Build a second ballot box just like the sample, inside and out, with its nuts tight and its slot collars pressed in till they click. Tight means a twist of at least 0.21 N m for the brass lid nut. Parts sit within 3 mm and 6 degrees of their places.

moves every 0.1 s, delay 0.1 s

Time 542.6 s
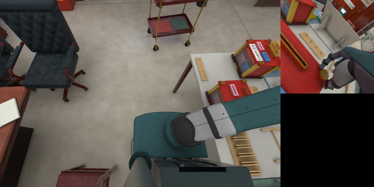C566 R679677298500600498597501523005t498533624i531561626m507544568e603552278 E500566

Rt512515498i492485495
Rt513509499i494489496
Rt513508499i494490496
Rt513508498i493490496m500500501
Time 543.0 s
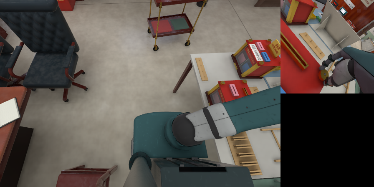C566 R679677298500600498597501523002t502534625i528559625m507544569e603552278 E500566

Rt514510497i493490495
Rt514511496i493489495
Rt514512496i494488495
Ri494487495
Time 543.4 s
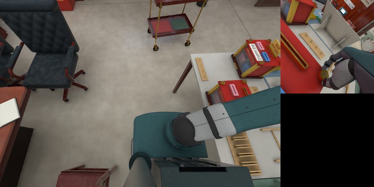C566 R679678298500600498597501523008t507531624i522563626m507544570e603553278 E500566

Rt513515495
Ri498486496
Rt505498500i498502501
Rt503495500i498505500
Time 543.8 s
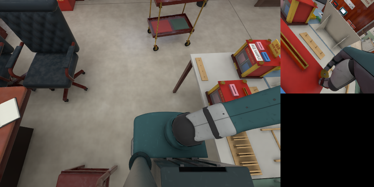C566 R679678298500600498597501523011t514529624i515565626m507544570e603553278 E500566

Rt502495500i499505500
Rt496497500i503503500
Rt489501500i511499500
Rt484505500i515495500
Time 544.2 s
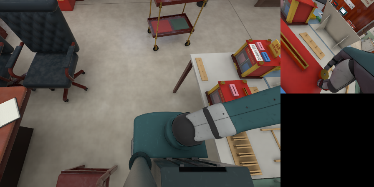C566 R679677298500600498597501523017t511524624i519569626m507544570e603552278 E500566

Rt486508500i514493500
Rt494509500i505491499
Rt505513499i497488497
Rt511515498i492485496
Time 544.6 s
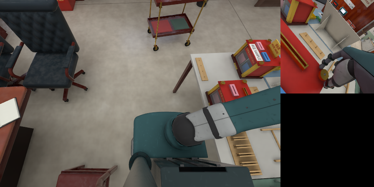C566 R679677298500600498597501523002t500535625i530559625m507544570e603552278 E500566

Rt513509499i493489497
Ri494490497
Rt513508499i494490496
Rt513509498
